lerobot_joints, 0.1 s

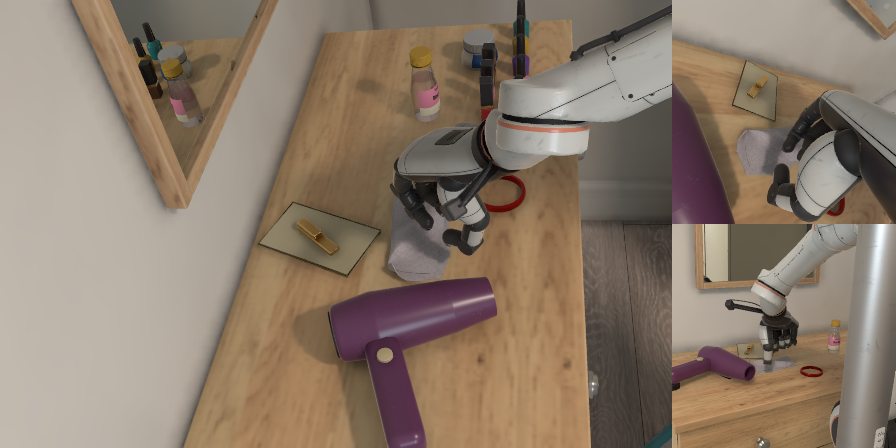R joints 3 -3 125 -54 38 60, 576 -92 934, 4 -3 -100, 77 -63 5, 8, tips 24 45 155, 25 88 157, 9 60 102, -14 58 90, -30 56 83. Torso joints 427. Camera 456 592 1664, 25 -67 -70, -97 -18 -17
{"j1.pos": 2.5, "j2.pos": -3.1, "j3.pos": 124.9, "j4.pos": -54.5, "j5.pos": 38.0, "j6.pos": 59.8, "grip.pos": 6, "thumb_x.pos": 24.1, "thumb_y.pos": 45.1, "thumb_z.pos": 154.6, "index_x.pos": 24.8, "index_y.pos": 88.2, "index_z.pos": 156.7, "middle_x.pos": 9.4, "middle_y.pos": 59.9, "middle_z.pos": 102.2, "ring_x.pos": -13.9, "ring_y.pos": 57.6, "ring_z.pos": 89.7, "little_x.pos": -30.1, "little_y.pos": 55.8, "little_z.pos": 83.1, "t1.pos": 426.5}

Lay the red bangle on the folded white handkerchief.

{"j1.pos": 9.2, "j2.pos": -4.7, "j3.pos": 126.2, "j4.pos": -43.0, "j5.pos": 30.3, "j6.pos": 43.4, "grip.pos": 6, "thumb_x.pos": 24.0, "thumb_y.pos": 45.0, "thumb_z.pos": 154.9, "index_x.pos": 24.8, "index_y.pos": 88.2, "index_z.pos": 156.7, "middle_x.pos": 9.4, "middle_y.pos": 60.4, "middle_z.pos": 103.6, "ring_x.pos": -13.9, "ring_y.pos": 57.5, "ring_z.pos": 92.7, "little_x.pos": -30.1, "little_y.pos": 55.8, "little_z.pos": 84.4, "t1.pos": 426.5}
